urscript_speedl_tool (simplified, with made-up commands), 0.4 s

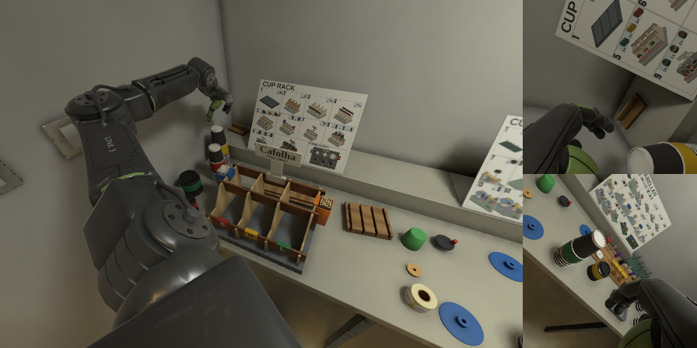R 527 301 -207, 30 94 -17, 50 0 87, 71, tips 15 4 125, 24 90 126, 6 90 126, -9 40 66, -22 39 60. L -171 354 743, -34 91 23, -56 0 -83, 78, tips 14 0 124, 23 -93 125, 6 -93 125, -10 -40 66, -22 -39 59. Base. Head 55 42. Camera 612, 0 67 74, 100 0 0

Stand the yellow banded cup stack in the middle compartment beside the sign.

right: speedl(in_tool([0.000, 0.000, 0.000, 0.00, 0.00, 0.00]), a=5)
right: rq_move(65)
right: set_thumb([0.000, 0.000, 0.000])
right: set_index([0.000, 0.000, 0.000])
right: set_middle([0.000, 0.000, 0.000])
right: set_ring([0.000, 0.000, 0.000])
right: set_little([0.000, 0.000, 0.000])
left: speedl(in_tool([-0.014, -0.016, 0.093, 0.00, -0.01, 0.01]), a=5)
left: rq_move(49)
left: set_thumb([0.000, 0.000, 0.000])
left: set_index([0.000, 0.000, 0.000])
left: set_middle([0.000, 0.000, 0.000])
left: set_ring([0.000, 0.000, 0.000])
left: set_little([0.000, 0.000, 0.000])
set_base([0.000, 0.000, 0.000])
set_head([0.00, 0.00])
